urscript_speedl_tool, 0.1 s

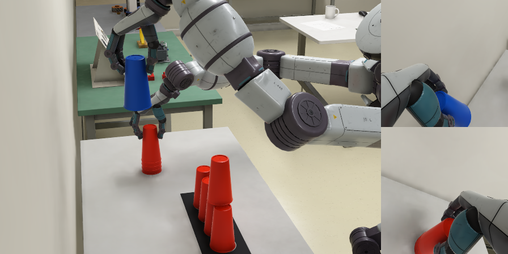R -167 809 1843, 0 100 0, -99 0 10, 53, tips 22 18 154, 30 90 155, 5 91 155. L -151 406 1367, 0 100 0, 98 0 -21, 51, tips 21 -20 153, 30 -91 154, 6 -91 154. Base. Camera 964, -1 39 92, 100 2 0

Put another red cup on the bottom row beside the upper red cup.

speedl(in_tool([-0.002, 0.000, -0.109, 0.00, 0.00, 0.00]), a=5) # right
rq_move(176) # right
set_thumb([0.004, 0.019, 0.002]) # right
set_index([0.000, -0.010, -0.003]) # right
set_middle([0.000, 0.000, 0.000]) # right
speedl(in_tool([0.000, 0.000, 0.000, 0.00, 0.00, 0.00]), a=5) # left
rq_move(178) # left
set_thumb([0.000, 0.000, 0.000]) # left
set_index([0.000, 0.000, 0.000]) # left
set_middle([0.000, 0.000, 0.000]) # left
set_base([0.000, 0.000, 0.00])
